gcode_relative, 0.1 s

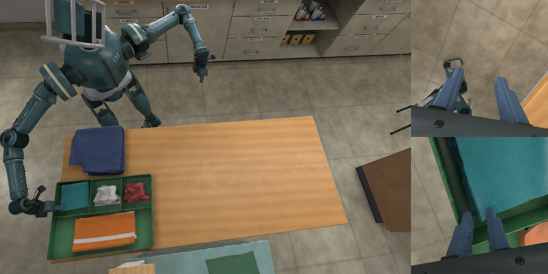R 434 -593 50, 14 22 -97, 51 82 26, 19. L 307 447 175, 1 0 -100, 94 -34 1, 44. Base. Camera 938 -158 1323, -25 30 -92, 64 76 8

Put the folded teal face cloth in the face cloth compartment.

T1 G91 G1 X0.2 Y-1.4 Z5.7 A-1.0 B0.4 C0.0 S18.9
